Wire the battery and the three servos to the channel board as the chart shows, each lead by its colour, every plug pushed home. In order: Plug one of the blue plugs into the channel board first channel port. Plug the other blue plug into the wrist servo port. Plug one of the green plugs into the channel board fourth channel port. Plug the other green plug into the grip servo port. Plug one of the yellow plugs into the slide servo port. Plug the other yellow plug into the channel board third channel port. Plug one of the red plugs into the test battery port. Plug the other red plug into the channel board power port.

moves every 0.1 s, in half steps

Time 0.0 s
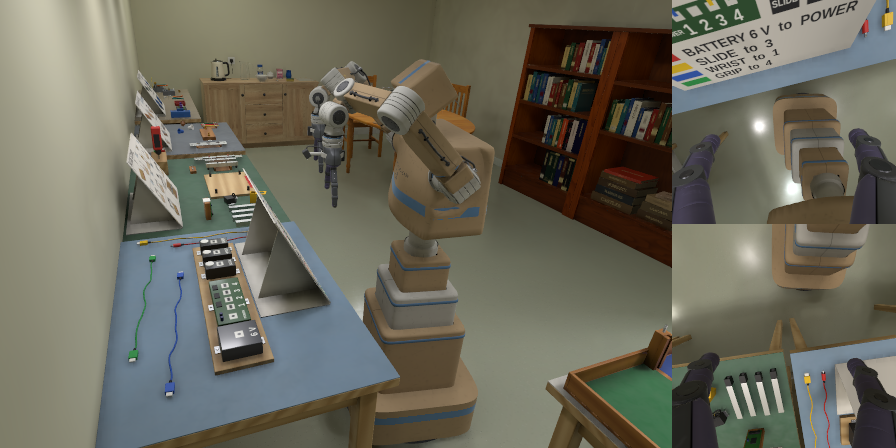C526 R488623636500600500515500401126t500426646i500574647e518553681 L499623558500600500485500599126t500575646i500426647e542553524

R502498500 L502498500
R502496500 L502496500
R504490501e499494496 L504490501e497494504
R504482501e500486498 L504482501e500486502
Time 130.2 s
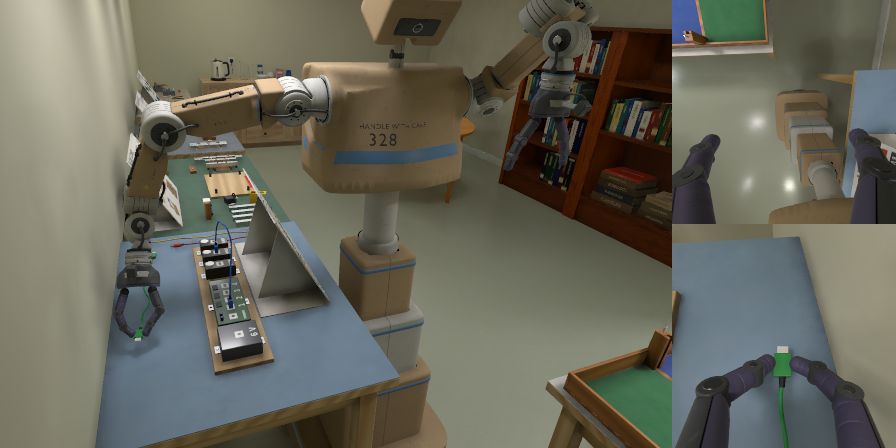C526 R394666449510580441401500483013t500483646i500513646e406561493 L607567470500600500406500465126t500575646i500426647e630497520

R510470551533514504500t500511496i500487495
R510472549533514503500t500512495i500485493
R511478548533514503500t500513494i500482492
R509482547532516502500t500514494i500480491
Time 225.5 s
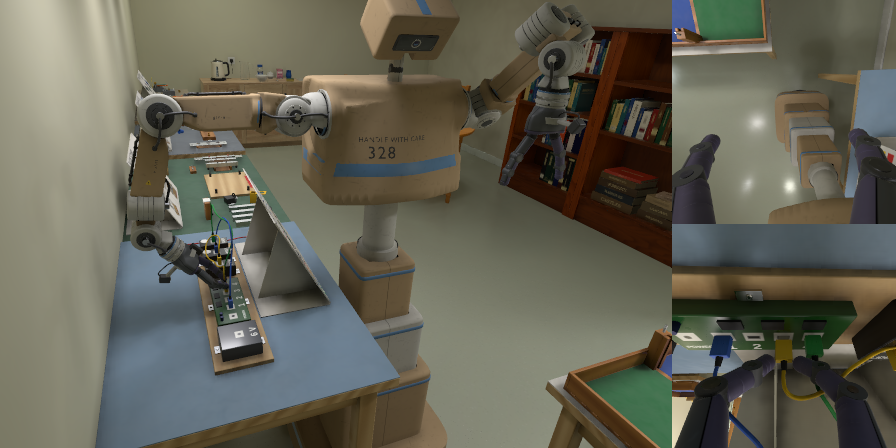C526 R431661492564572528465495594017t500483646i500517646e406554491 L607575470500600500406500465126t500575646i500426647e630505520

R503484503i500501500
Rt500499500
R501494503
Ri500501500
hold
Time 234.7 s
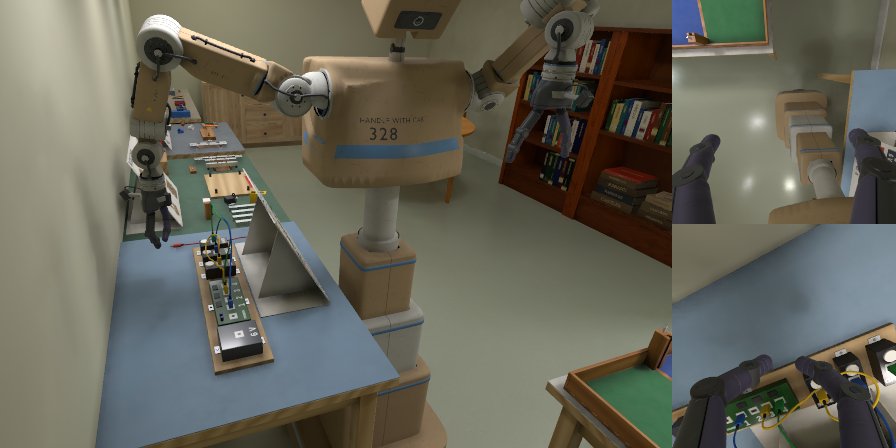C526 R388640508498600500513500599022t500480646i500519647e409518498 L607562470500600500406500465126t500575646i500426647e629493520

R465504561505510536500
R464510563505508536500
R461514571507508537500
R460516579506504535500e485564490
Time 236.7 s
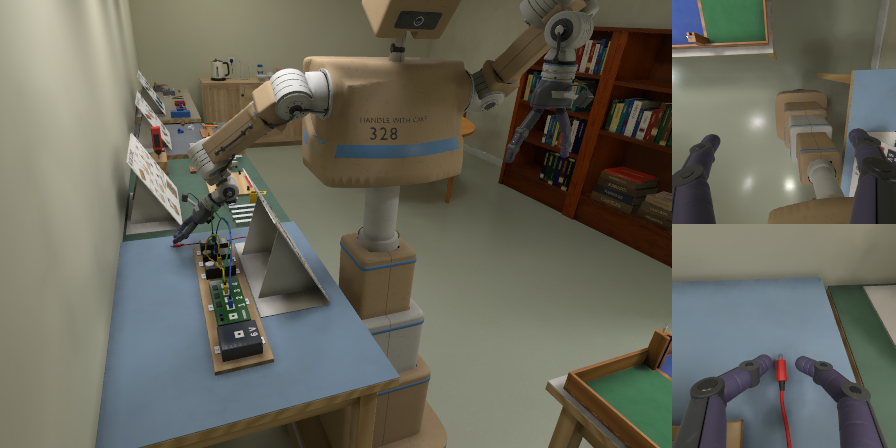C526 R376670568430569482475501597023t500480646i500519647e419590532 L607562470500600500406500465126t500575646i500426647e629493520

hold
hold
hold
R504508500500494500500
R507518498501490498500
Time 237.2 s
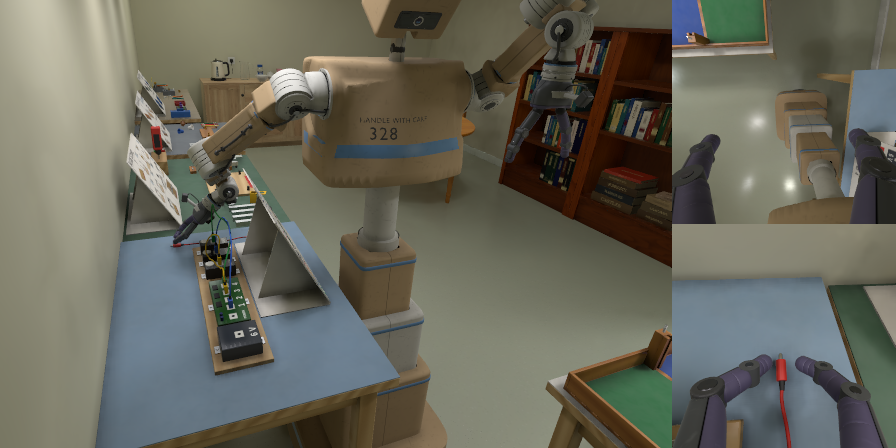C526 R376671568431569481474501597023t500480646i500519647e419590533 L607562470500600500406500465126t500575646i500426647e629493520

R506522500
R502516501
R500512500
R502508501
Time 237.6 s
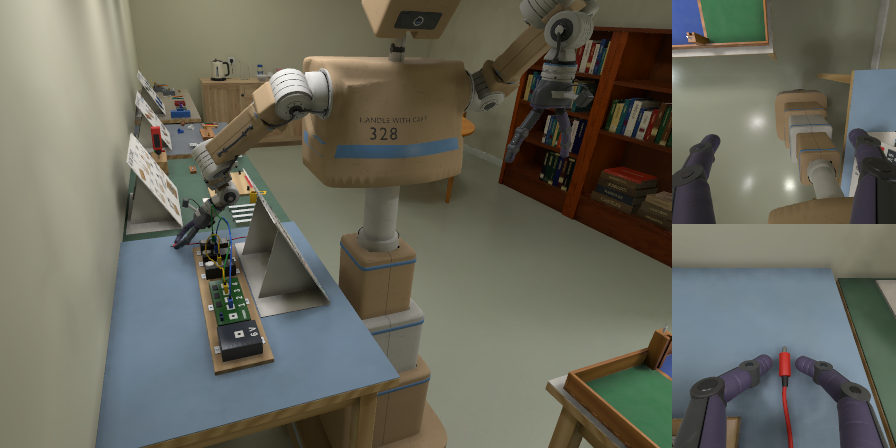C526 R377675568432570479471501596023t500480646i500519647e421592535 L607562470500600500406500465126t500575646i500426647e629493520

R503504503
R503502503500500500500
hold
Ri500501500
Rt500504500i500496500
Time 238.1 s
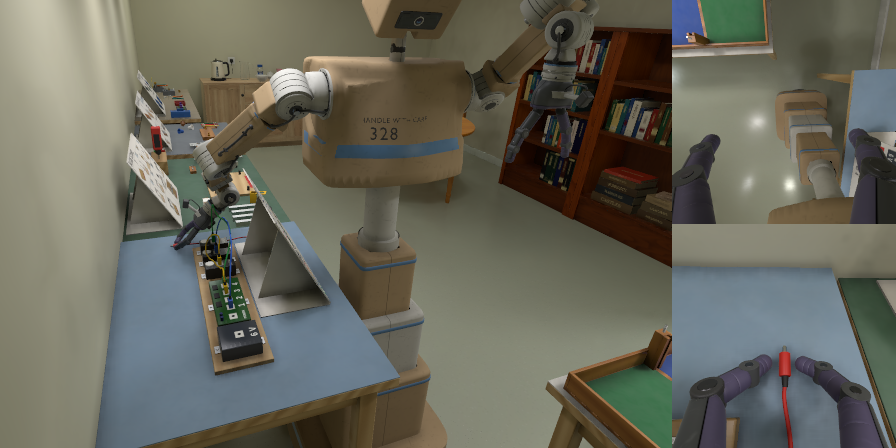C526 R377676568431570479471501596022t500480646i500519646e421592535 L607562470500600500406500465126t500575646i500426647e629493520

hold
hold
Rt500505500i500495500
Rt500505500i500495500
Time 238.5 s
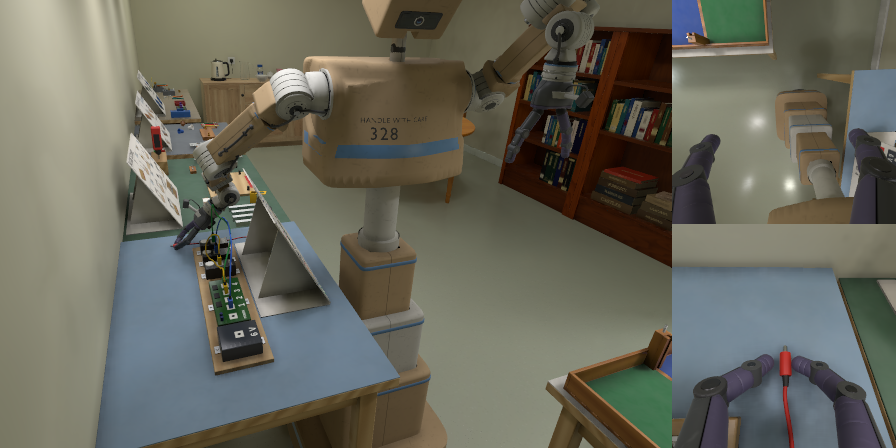C526 R377676567431570478471501596016t500482646i500514647e421592535 L607562470500600500406500465126t500575646i500426647e629493520

Rt500505500
Rt500506500i500495500
Rt500506499i500495500
Rt500507499i500495500
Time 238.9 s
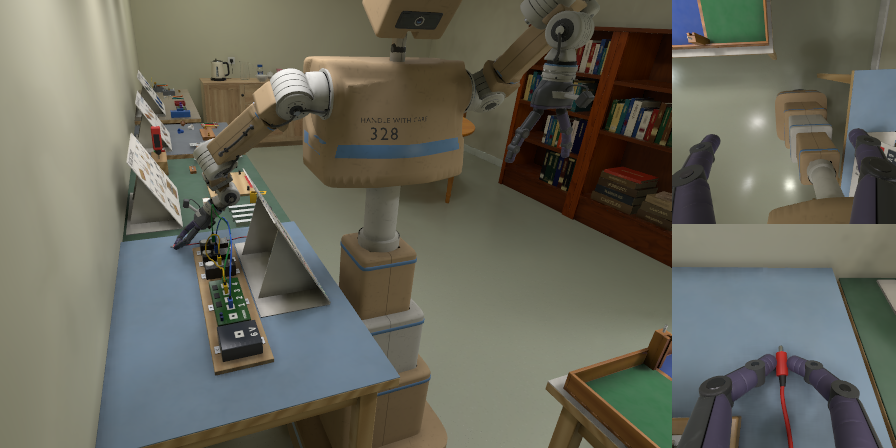C526 R377675567432569478471501596009t500485647i500510647e421592535 L607562470500600500406500465126t500575646i500426647e629493520

Rt500503498i500498499
Rt500509496i500490495
Rt500515493i500481490
R503500503t500518492i500478488
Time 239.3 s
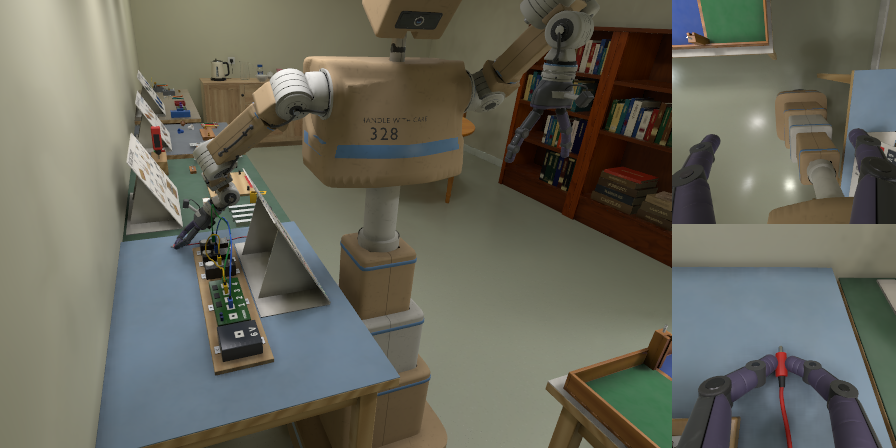C526 R377676568432570478471501596005t500486646i500508646e421592535 L607562470500600500406500465126t500575646i500426647e629493520

Rt500516493i500480490
R501494503t500515494i500481490
R501490503t500514494
R499484502t500512495i500484492
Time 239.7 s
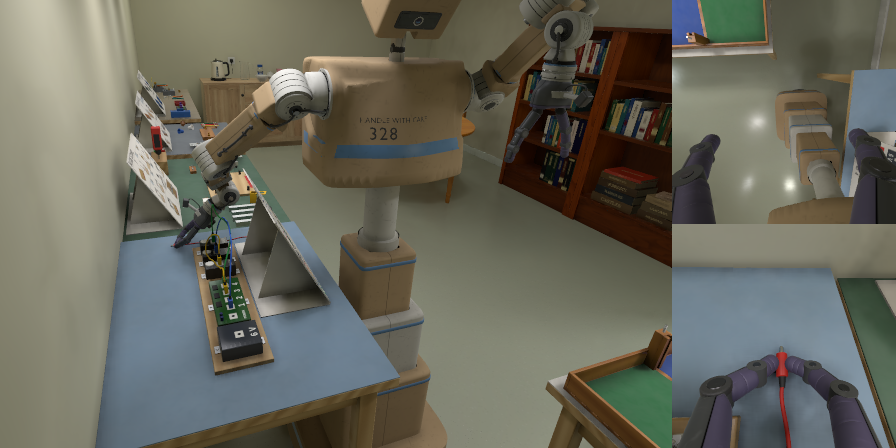C526 R377675568432570479471501596005t500487646i500508646e421592535 L607562470500600500406500465126t500575646i500426647e629493520

R500480500t500507497i500490496
R498476499t500506498i500492497
R496476499
R496484499
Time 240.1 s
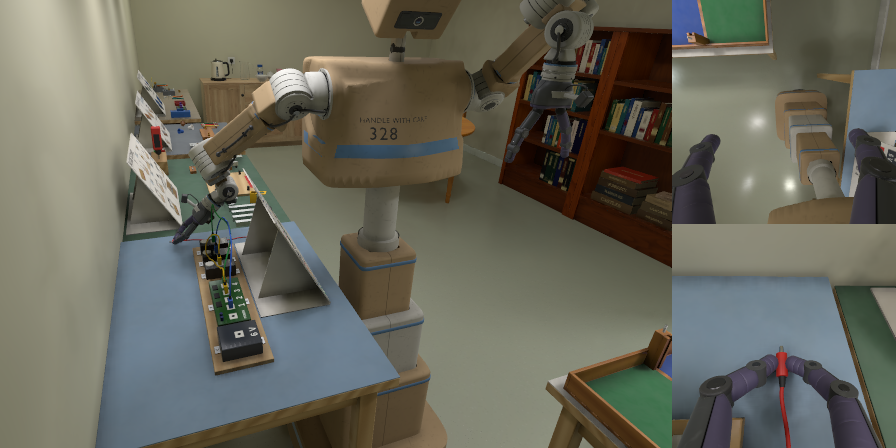C526 R376671567432570479471500596006t500486646i500509646e419591533 L607562470500600500406500465126t500575646i500426647e629493520

hold
R501496503
hold
R499492502500502500500
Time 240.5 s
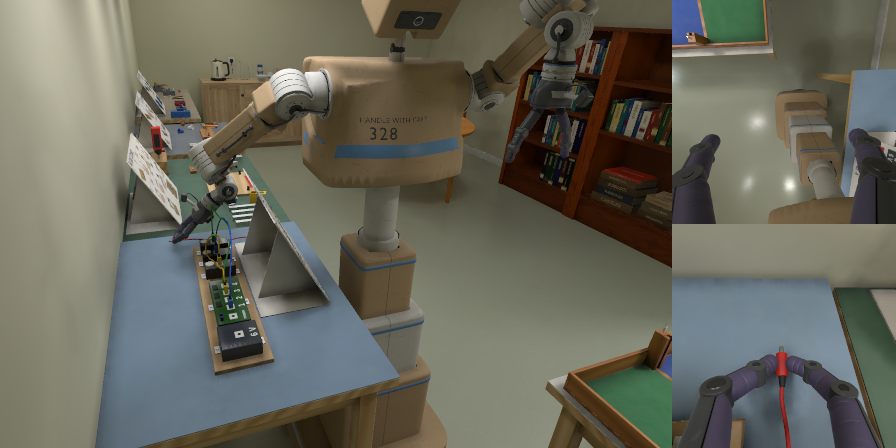C526 R376670567432570479471501596006t500486646i500509646e419591533 L607562470500600500406500465126t500575646i500426647e629493520

R490474498501514498500
R478452491501526496500
R465434486502534494500i500491496
R459428484501534492500t500508497i500489495
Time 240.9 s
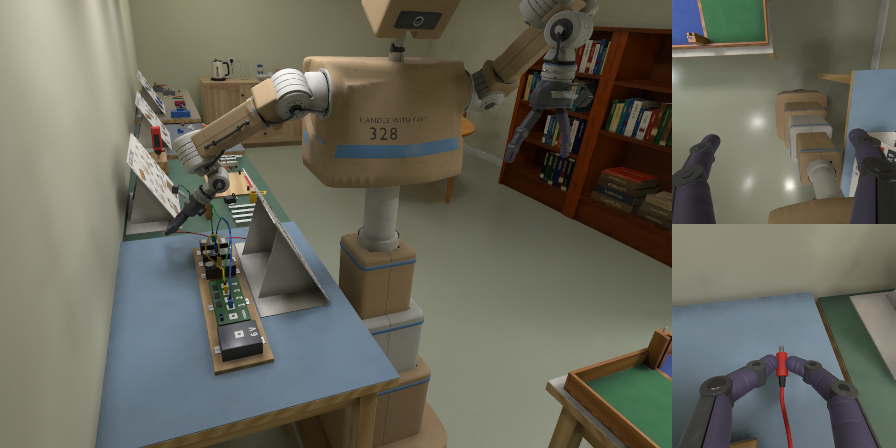C526 R370660566431572493489500599006t500486646i500509646e412584524 L607562470500600500406500465126t500575646i500426647e629493520

R459424484499532491500t500510496i500487494
R463424485500530489500t500511496i500485493
R463420485500530489500t500509496i500487494
R463420485498528488500t500510496i500485493
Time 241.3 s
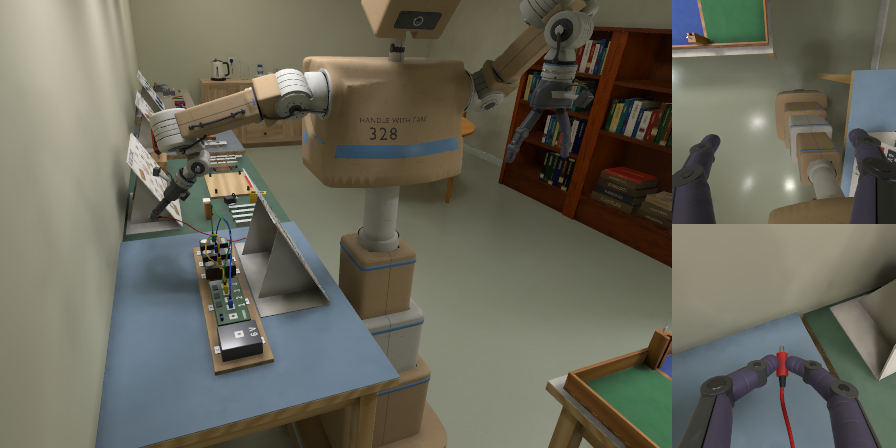C526 R363646563436577506510500599005t500487646i500509646e405567511 L607562470500600500406500465126t500575646i500426647e629493520

R466420489498524488500t500511495i500483492
R470418490497520490500t500513495i500481491
R473420492497518490500t500511495i500484492
R474420490497518490500t500509496i500486493
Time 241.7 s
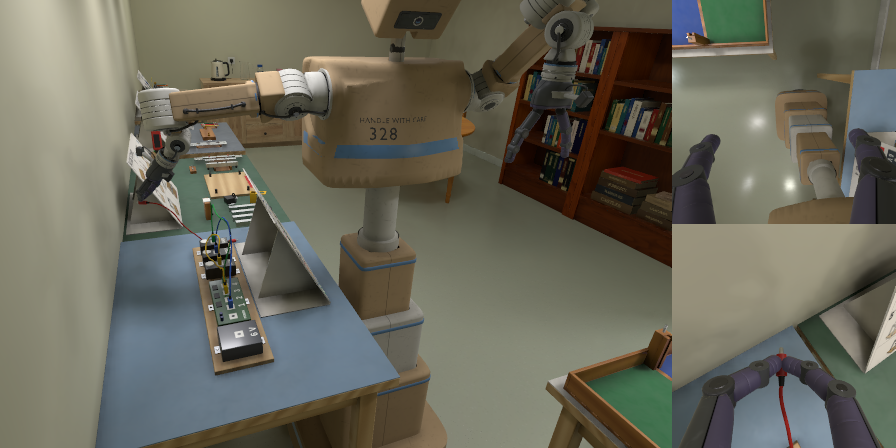C526 R356630560443581514524501597000t500491644i500503644e403553502 L607562470500600500406500465126t500575646i500426647e629493520

R475418488497520490500i500492496
R480422486497520490500t500507497i500492496
R488432470497520490500t500501502i500501503
R501444453497518490500
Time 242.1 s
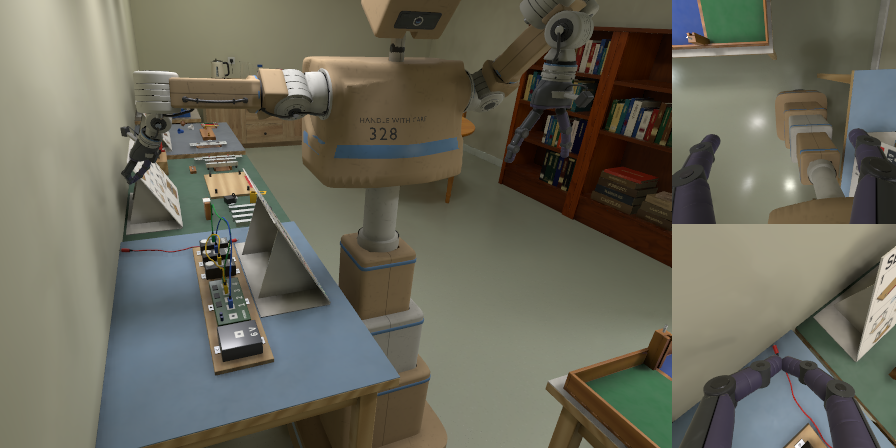C526 R353616555450585520538500593000t500491646i500505646e404543495 L607562470500600500406500465126t500575646i500426647e629493520

R513460434497516492500t500502501
R521478426498512495500t500501500i500499500
R521490435500508496500t500507497i500491496
R520494456499504497500t500512495i500484492
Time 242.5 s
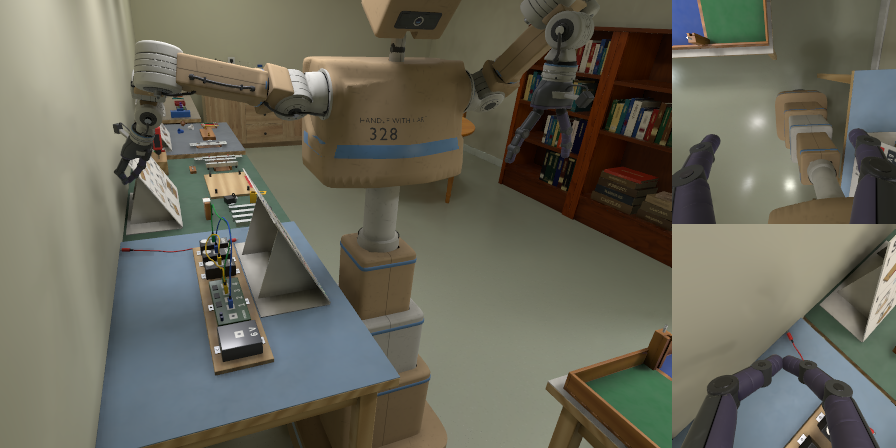C526 R357612541455586523545500589000t500492646i500504646e411529483 L607562469500600500406500465126t500575646i500426647e629493520

R513496479t500514493i500480489
Ri500481490
hold
Rt500513494
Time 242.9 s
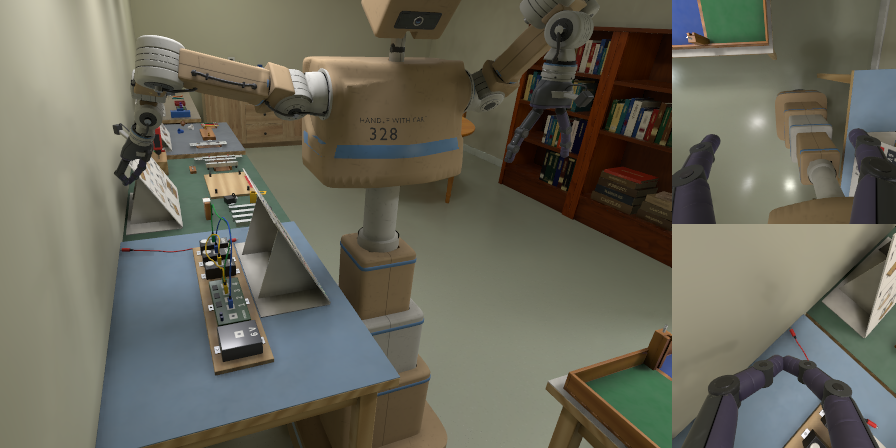C526 R357612539455587522545500589000t500493646i500504646e412527481 L607562470500600500406500465126t500575646i500426647e629493520

Rt500512494i500482490
Rt500502500i500493497
R501498503500502500500t500478506i500521506
Rt500449505i500549506
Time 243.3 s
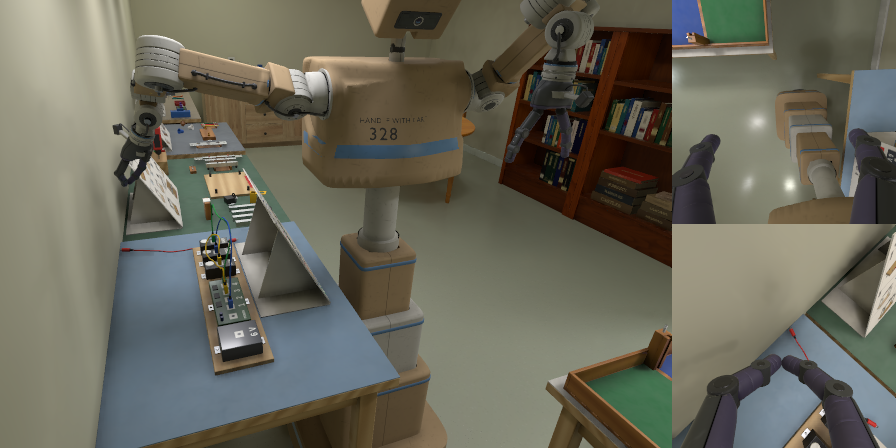C526 R358612539455587523546500589011t500483650i500511649e412527481 L607562470500600500406500465126t500575646i500426647e629493520

Rt500440500i500564501
Rt500457496i500546498
Rt500477494i500532493
hold
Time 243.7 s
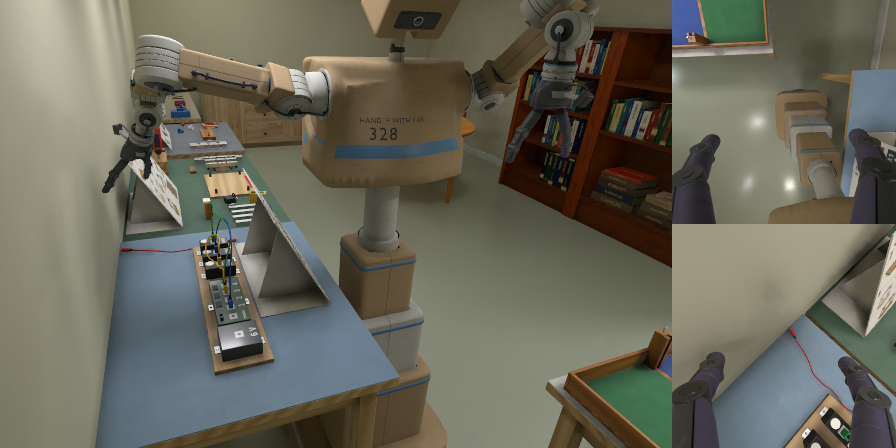C526 R357612539455587523546500589123t500429647i500568649e413527481 L607562470500600500406500465126t500575646i500426647e629493520

Rt500495498i500509497
Rt500497499
hold
R500496504
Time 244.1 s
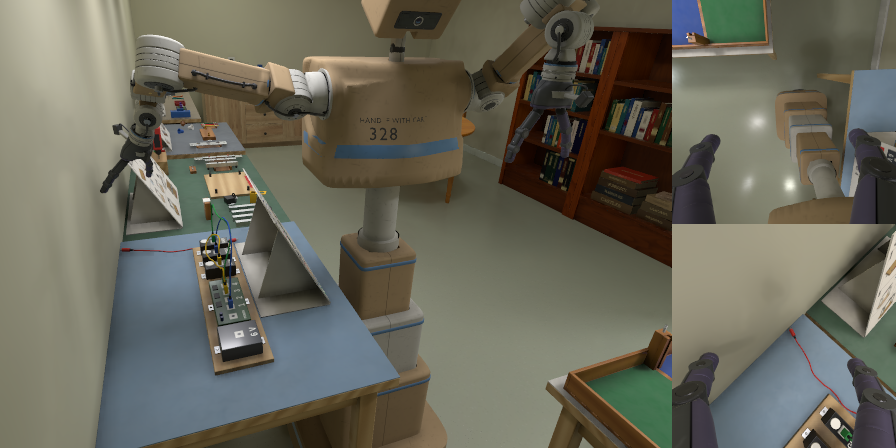C526 R357612539455587523546500589126t500425646i500574647e413527481 L607562470500600500406500465126t500575646i500426647e629493520

R501504507t500501500e499506504 L500508504e499510497
R501520507t500501500e500516506 L500526504e499526497
R502538505e500528506 L503542503e500542496
R501546503e500532506 L503548503e500548496
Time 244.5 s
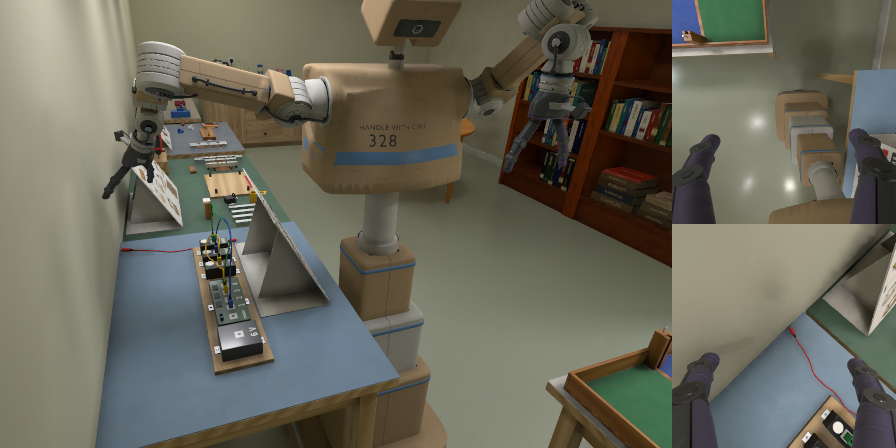C526 R357617540456587523546500589126t500426646i500574647e412530482 L607569470500600500406500465126t500575646i500426647e630498520

R501542503e500530506 L501544503e499544497
R501534503e502528505 L500534504e494540500
R501516503 L500516504
hold
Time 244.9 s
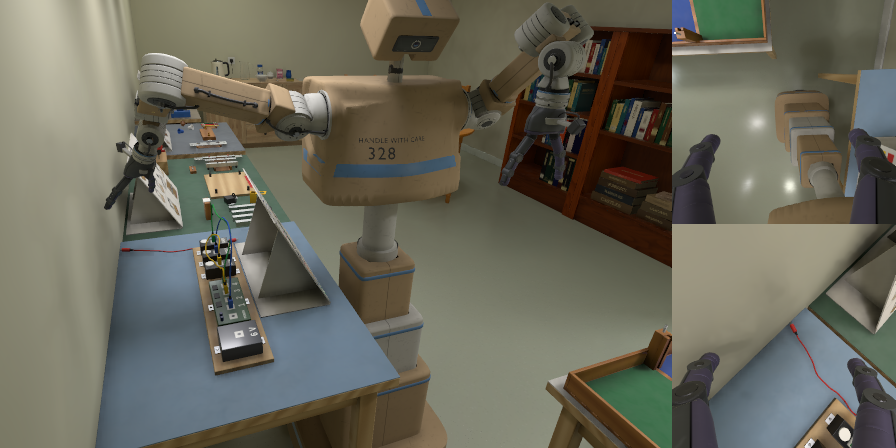C526 R357623540455587523546500589126t500426646i500574647e412535483 L607575470500600500406500465126t500575646i500426647e630505520

hold
hold
hold
R499526514502494505500t500503500i500497500
